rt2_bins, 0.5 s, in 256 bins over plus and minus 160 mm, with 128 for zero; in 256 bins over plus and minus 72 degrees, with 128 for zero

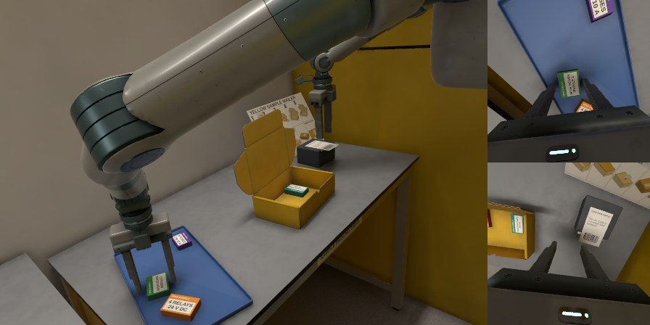R 641 -258 162, 0 -1 -100, 23 -97 1, 61. L 549 516 29, -1 0 -100, -39 -92 1, 72. Base. Camera -135 725 584, 74 -56 -38, -64 -76 -12

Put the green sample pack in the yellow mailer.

0 128 128 128 128 128 128 134 128 128 125 128 128 128 178 128 128 128
